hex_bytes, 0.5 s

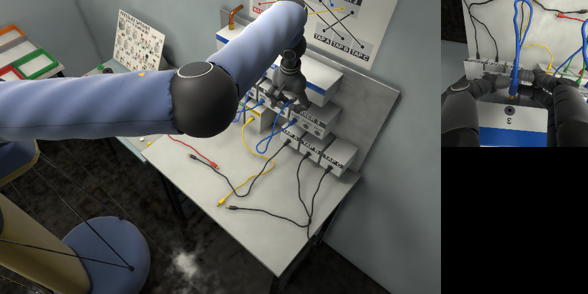R 180 802 762, 7 99 9, -78 0 62, 8, tips 0 -17 158, 15 12 160, -15 14 160. Base. Camera 1961, -5 80 60, 100 6 0

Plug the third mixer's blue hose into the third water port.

72E8008117FF7F7800FFF800800800800800800800800800800800800
